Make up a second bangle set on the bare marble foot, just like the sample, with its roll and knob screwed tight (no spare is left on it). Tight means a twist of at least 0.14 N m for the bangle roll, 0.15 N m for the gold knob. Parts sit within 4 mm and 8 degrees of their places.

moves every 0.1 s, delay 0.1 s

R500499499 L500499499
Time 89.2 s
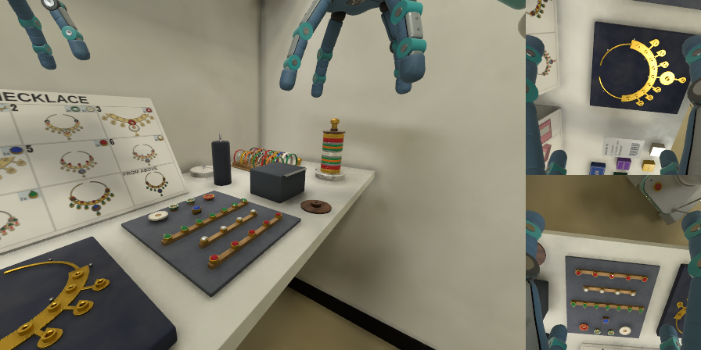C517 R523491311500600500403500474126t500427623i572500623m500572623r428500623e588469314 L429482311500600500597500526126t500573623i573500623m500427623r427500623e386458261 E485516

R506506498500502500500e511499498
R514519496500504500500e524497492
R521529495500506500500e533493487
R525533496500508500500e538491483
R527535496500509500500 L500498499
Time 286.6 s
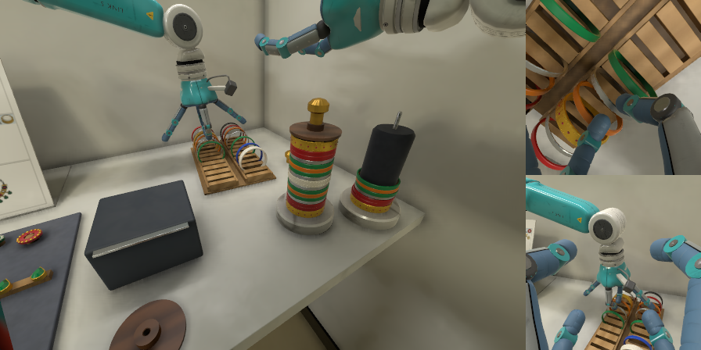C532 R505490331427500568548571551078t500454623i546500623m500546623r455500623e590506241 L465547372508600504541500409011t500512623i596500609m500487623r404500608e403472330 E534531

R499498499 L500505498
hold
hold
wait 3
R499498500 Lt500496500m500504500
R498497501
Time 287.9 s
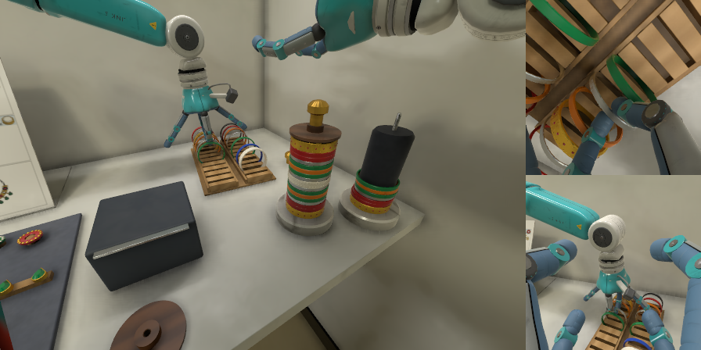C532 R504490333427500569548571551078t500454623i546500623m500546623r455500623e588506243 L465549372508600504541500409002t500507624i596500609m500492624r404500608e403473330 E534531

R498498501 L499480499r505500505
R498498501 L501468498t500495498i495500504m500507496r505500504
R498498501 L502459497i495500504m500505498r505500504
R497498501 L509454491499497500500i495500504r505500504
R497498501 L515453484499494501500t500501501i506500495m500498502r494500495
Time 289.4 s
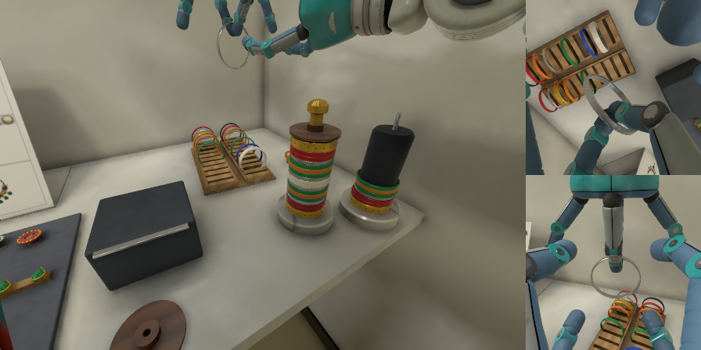C532 R501490336427500568548571551078t500454623i546500623m500546623r455500623e585503245 L489491348501600501569500427000t500504622i583500618m500496622r416500617e419451333 E534531

L508483489500497501500r501500501
Li499500501r501500501
hold
Lr502500502
L500498499
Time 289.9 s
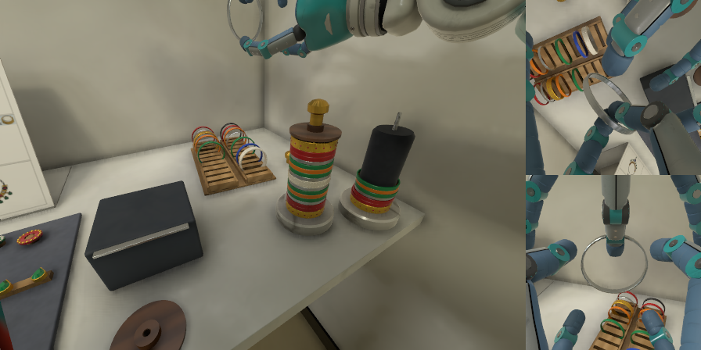C532 R500490337427500568548571551078t500454623i546500623m500546623r455500623e585503246 L493483344500600500573500431000t500504622i580500620m500496622r419500619e424448334 E534531

Lr502500501
R497497502
R492497507501500501500
R487496510502499501500
R485496512502499501500e494471515
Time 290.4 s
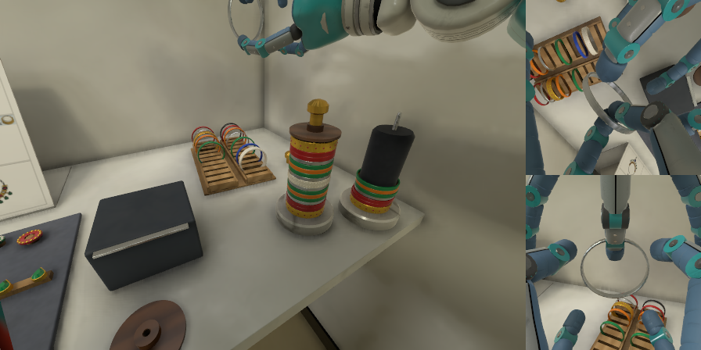C532 R498490339427499568547571552078t500454623i546500623m500546623r455500623e582500248 L493483344500600500573500431000t500504622i580500620m500496622r421500620e424448334 E534531

R490497510e496471513
hold
R500498500
hold
hold
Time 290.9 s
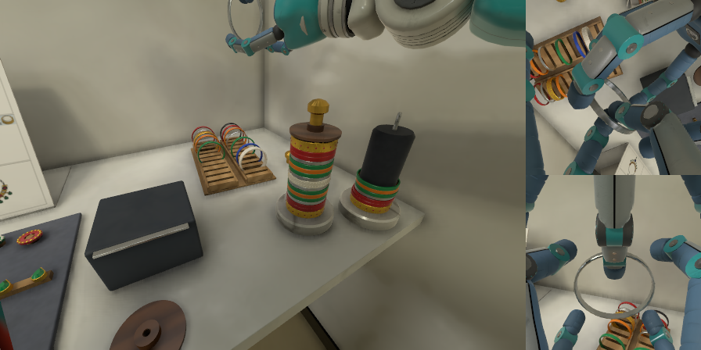C532 R495489342427497568547571553078t500454623i546500623m500546623r455500623e581493252 L493483344500600500573500431000t500504622i580500620m500496622r421500620e424448334 E534531

R497498501
R496498502499500499500e494504501
hold
L499498499
hold
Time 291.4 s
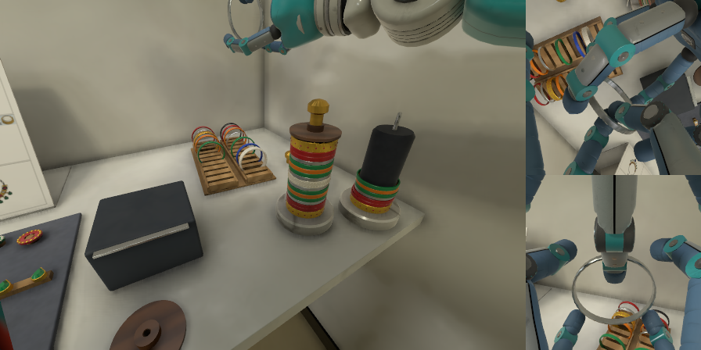C532 R494489343427499568547571552078t500454623i546500623m500546623r455500623e580493252 L493483344500600500573500431000t500504622i580500620m500496622r421500620e424448334 E534531

hold
Rt500504500i496500500m500496500r504500500
Rt500512500i488500500m500488500r512500500
Rt500512500i488500500
Rt500502500i497500499m500497499r503500499
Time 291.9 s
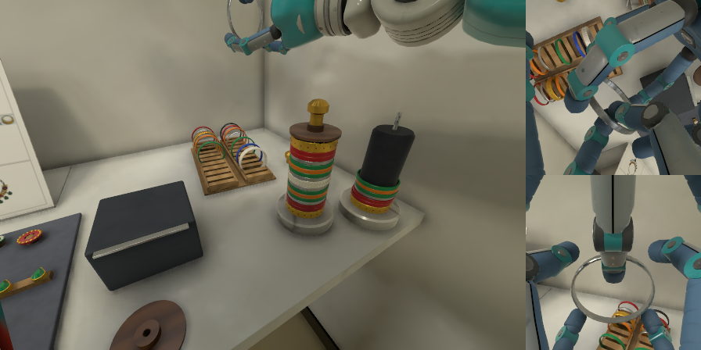C532 R494489343427499568547571552065t500462623i540500623m500540624r461500623e580494252 L493483344500600500573500431000t500504622i580500620m500496622r421500620e424448334 E534531

Rt500503499i494500498m500493498r507500498 Lt500496498
hold
Rt500505499i493500499
hold
hold
Lt500497498i501500499m500505497r498500499
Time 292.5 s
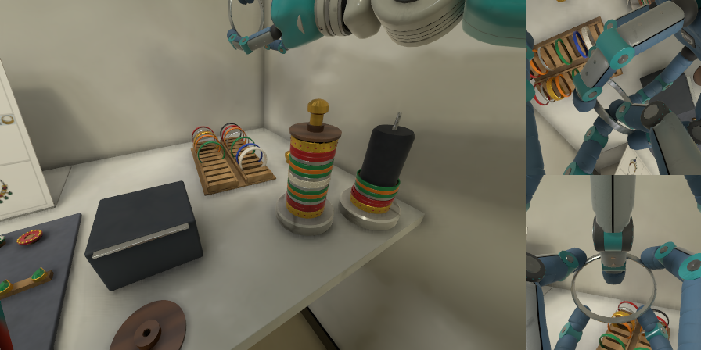C532 R494489343427499568547571552061t500463623i537500623m500538623r463500623e580494252 L493483344500600500573500431000t500505622i579500620m500495622r421500620e424448334 E534531

Lt500502499i508500495m500499499r492500495
Lt500508500i514500491m500492500r486500491
Lt500509501i515500489m500490501
Lr492500494
Lr494500495
Li502500498
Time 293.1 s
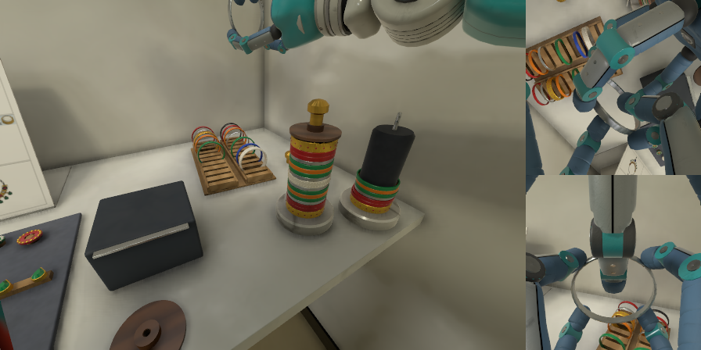C532 R494489343427499568547571552061t500463623i537500623m500538623r463500623e580494252 L493483344500600500573500431015t500514623i593500611m500486623r407500611e424448334 E534531

Li502500498
L499491499i502500498
L499480499i502500498
R504499493 L500478498i504500496e502486496
R513501484 L500487498
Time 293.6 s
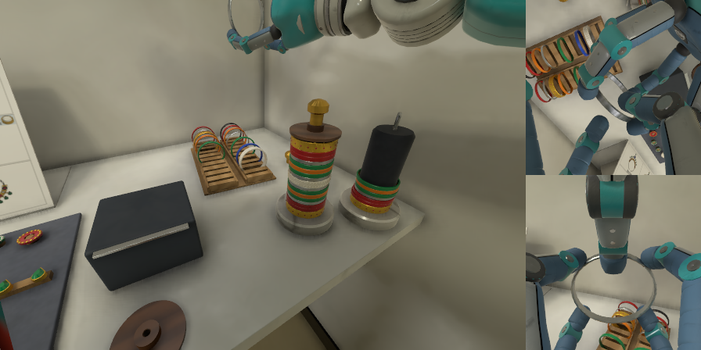C532 R494489342426499568547571553061t500463623i537500623m500538623r463500623e581495251 L493478343500600500573500431016t500515623i591500613m500485623r404500608e425444333 E534531

R523503479498501499500 L499499499
R528505481496501496500 L499509501499502500500e499501500
R526505486492501494500 L499514503499503501500e498502500
R521503490488502492500 L500514504500504501500
R517503492486503490500 L500516504500504501500
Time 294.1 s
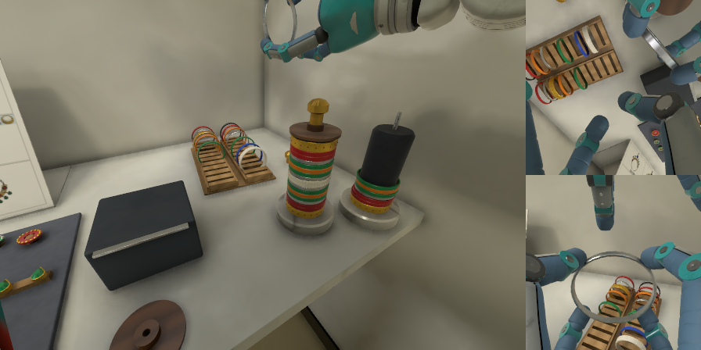C532 R507492334428510569553572545061t500463623i537500623m500538623r463500623e589503243 L493481345499600499571500429016t500515623i592500612m500485623r404500608e424444333 E534531

R516503493486503489500e513479501 L499519505499505500500
R516503494486503488500 L499521506499505500500
R516503495486503488500 L499521507500505501500
R516504496485503489500 L499522507500505501500
R517503496485503489500 L499522507499505501500
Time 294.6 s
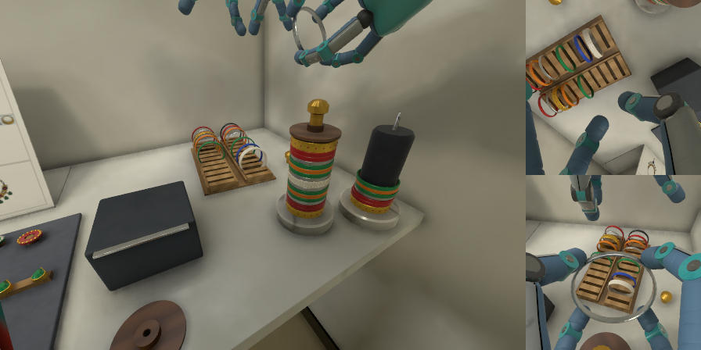C532 R517497331439546565572567520061t500463623i537500623m500538623r463500623e596490244 L493495349497600498563500422016t500515623i592500612m500485623r404500608e424450335 E534531

R517503496486503489500 L500523507499505501500
R517504496486503489500 L501523506499506501500
R517505496485503489500 L502523506500506501500
R517504496485503489500 L501524507500505501500
R516504496486503489500 L500524508500505501500
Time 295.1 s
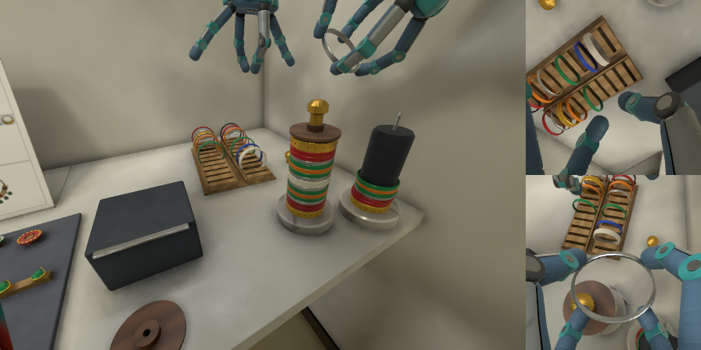C532 R527500329454571553584555500061t500463623i537500623m500538623r463500623e596480246 L494507352495600497555501417016t500515623i592500612m500485623r404500608e426456336 E534531

R516503497486503489500 L499524508499505501500
R515504497486503489500 L500524507499505501500
R515505497486503489500e487479509 L501523506500506501500
R516505497485503489500e485482508 L500522505500506501500
R517504497485503489500e482487509 L500522503499506501500
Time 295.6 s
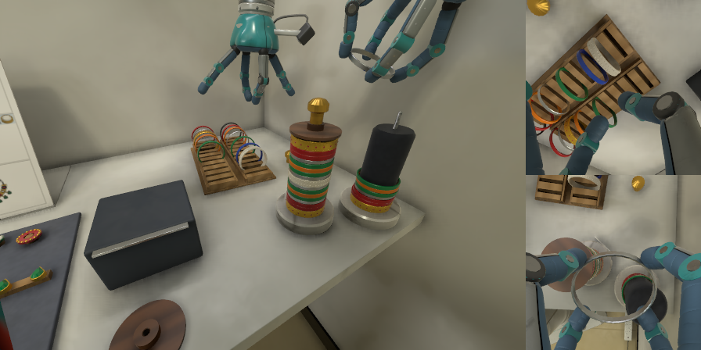C532 R536504327473591533593534483061t500463623i537500623m500538623r463500623e591469250 L494521357492600496546500411016t500515623i592500612m500485623r404500608e428462337 E534531

R515505497486503489500e480487510 L500522503499505500500
R514506497486503489500e477489510 L500522502500503500500
R513505498486503489500 L500520501
R510506498486503489500 L500519500
R508509498490502491500 L500517500
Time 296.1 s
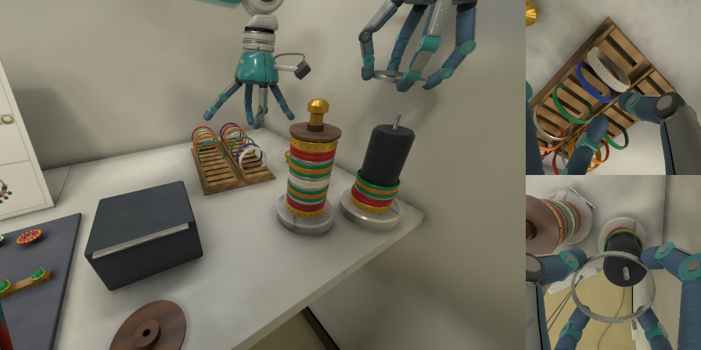C532 R546508326496600504596505471061t500463623i537500623m500538623r463500623e576462257 L494535358491600496541500409016t500515623i592500612m500485623r404500608e431470338 E534531

R508515497495501496500 L499515500500500500500
R508515496 L500510500
R505507498 L500504499
R500500499
Rt500505499i495499499m499494499r507499499
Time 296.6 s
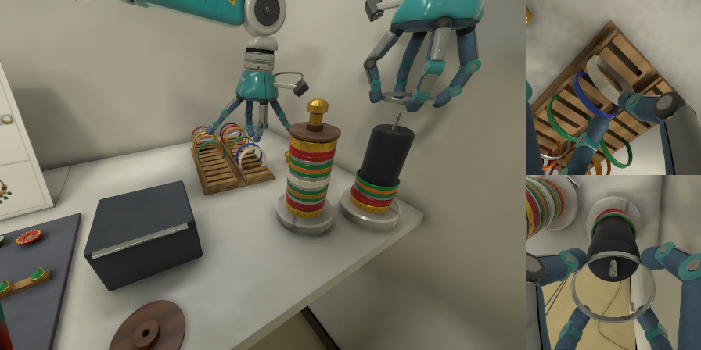C532 R549514325500600500595500470061t500463623i537500623m500538623r463500623e575465257 L494540358491600496540500409016t500515623i592500612m500485623r404500608e431472338 E534531

R499499499
hold
L500498500
R499499499i494499499m499494499r507499499 L500498500
hold
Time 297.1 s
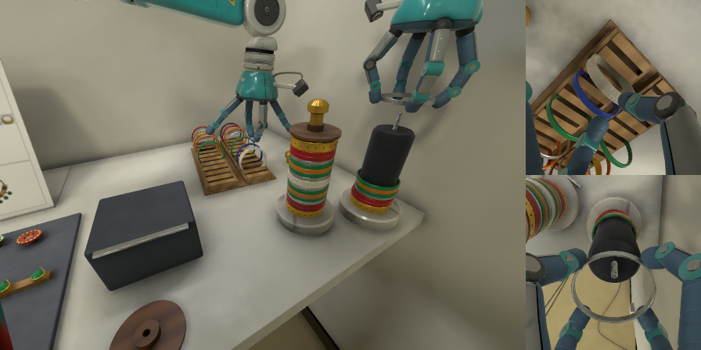C532 R549514325500600500595500470061t500464623i537500623m500538623r463500623e575465257 L494540359491600496541500409016t500515623i592500612m500485623r404500608e431472338 E534531

hold
hold
R500510500
R500521500
R500523499501500500500
R501520499 L500501499
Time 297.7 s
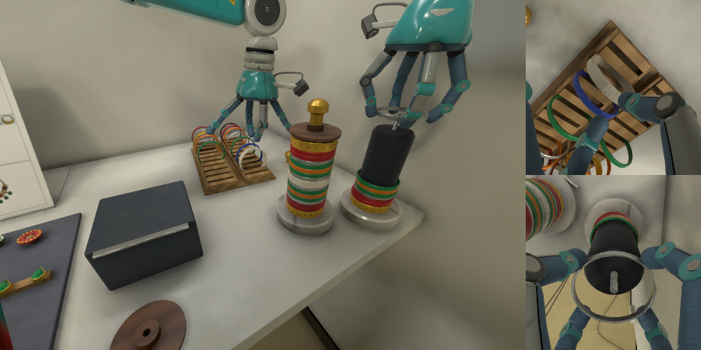C532 R549522325499600500595501470061t500464623i537500623m500538623r463500623e576470257 L494540358491600496541500409016t500515623i592500612m500485623r404500608e431472338 E534531

R501520499 L499508498
R499521500 L498515497500501500500
R499522500 L499516497
R499522499 L499512498
R500513499 L500505499
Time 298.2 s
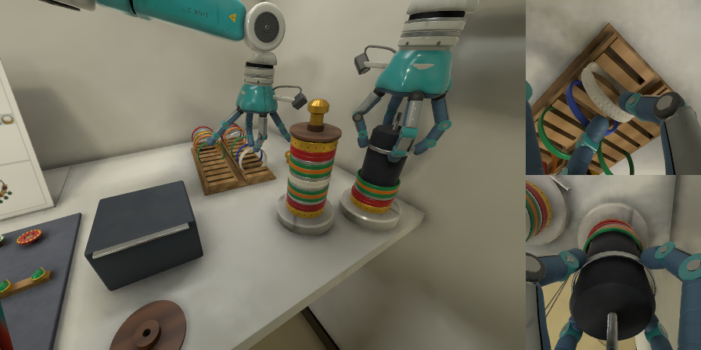C532 R549534325499600500595501470061t500464623i537500623m500538623r463500623e575477257 L494547358491600496540500408016t500515623i592500612m500485623r404500608e432476338 E534531

R500503499
hold
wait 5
R499497499
Ri494499500m499494500r507499499
hold
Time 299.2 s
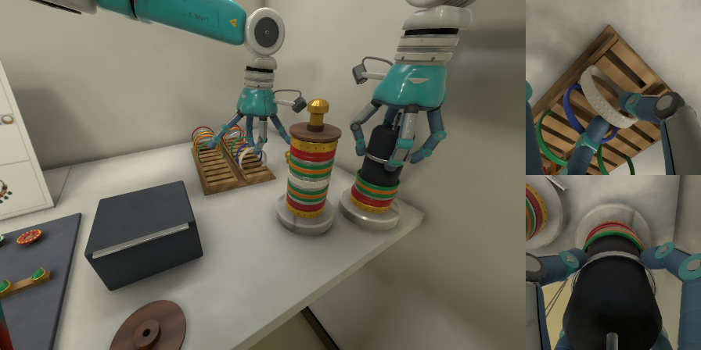C532 R549535325500600501595501470061t500464623i537500623m500538623r463500623e575477257 L494548358491600496540500408016t500515623i592500612m500485623r404500608e432476338 E534531

hold
Rt500502500i497499500m500497500r503499500 Lt500495500m500505500
Rt500499500i500500499m500500499r501500500
Rt500498500i502500499m500501499r499500500 Lt500495500m500505500
Rt500497500i503500500m500503500r497500500 Lm500502500
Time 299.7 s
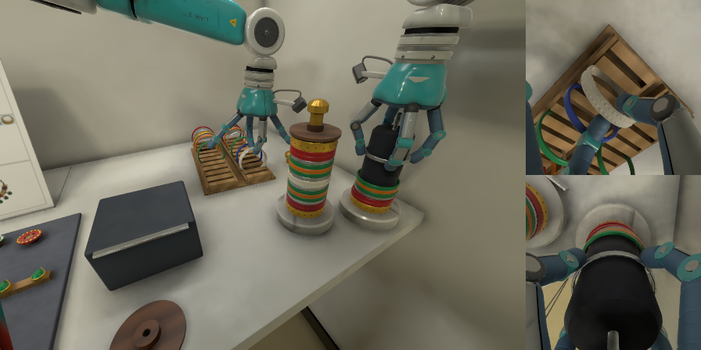C532 R549535325500600501595501470062t500463623i538500623m500538623r463500623e575477257 L494547358491600496540500408010t500511624i592500612m500488623r404500608e432476338 E534531

Rt500497500i504500500m500504500r496500500 Lt500496498i503500497m500506497r501500501
Rt500493500i506500500m500507500r493500500 Lt500494496i501500500m500510494r504500503
Rm500505500 Li498500501r505500504
Ri504500500r495500500 Lt500493496i497500502m500510495r505500504
R500499499 Lt500493497i495500504m500509496r505500504
